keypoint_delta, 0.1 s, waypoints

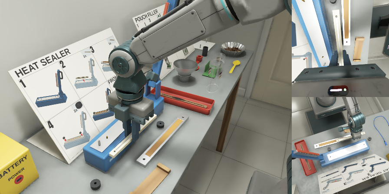R -38 443 481, 0 100 0, 82 0 -57, 15. Camera 544, 0 55 83, 100 0 0

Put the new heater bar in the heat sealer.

R470484566506500496494500506
